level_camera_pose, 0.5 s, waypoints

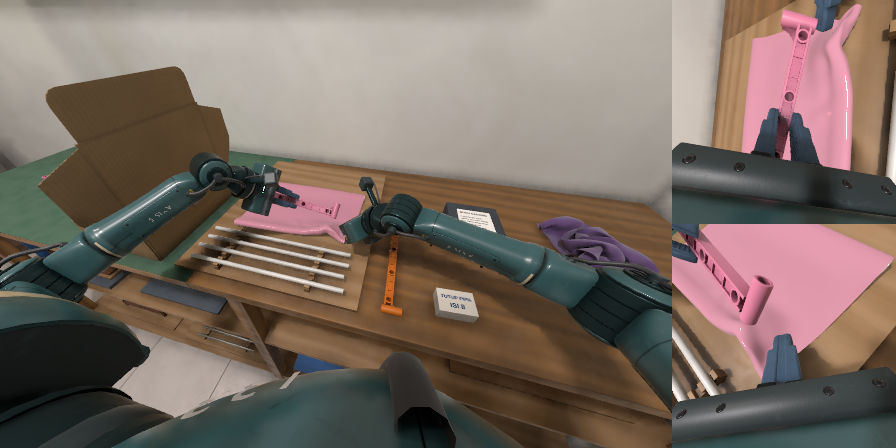R 26 406 433, -45 69 56, 78 1 62, 0. L -114 349 481, 59 66 46, -29 71 -65, 15. Base. Head 15 42. Camera 431, 0 67 74, 100 0 0
R506601358455569556578501562000 L471587370559566546471571435015 B500500500 E500500

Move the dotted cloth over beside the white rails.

R510602357456571555579501562000 L473588372554575537470559425000
